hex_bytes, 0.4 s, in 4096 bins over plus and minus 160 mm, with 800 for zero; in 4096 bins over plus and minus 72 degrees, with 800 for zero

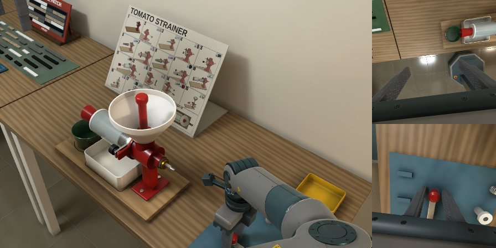R 138 870 547, 0 100 0, 66 0 75, 41. L -466 446 960, 0 100 0, 76 0 -65, 128. Base. Camera 888, 1 65 76, 100 -2 0

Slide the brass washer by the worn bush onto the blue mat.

8068046F8800809800ADD800800800800800800000800800800
